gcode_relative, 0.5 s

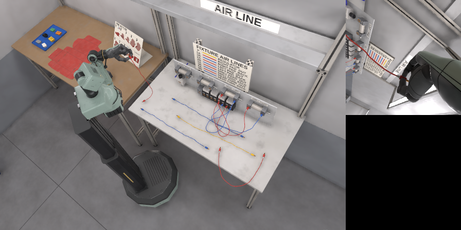R 317 328 632, 57 -82 -5, 82 57 0, 0, tips 24 42 129, 25 66 131, 8 55 76, -13 52 67. Base. Camera 254 -1001 1925, 9 51 -86, 90 -41 -15

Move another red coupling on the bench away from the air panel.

G91 G1 X39.3 Y-64.8 Z-39.3 A1.8 B0.8 C-8.6 S0.0
M100 (thumb) 0.2 0.1 -1.1
M100 (index) -0.3 0.0 0.1
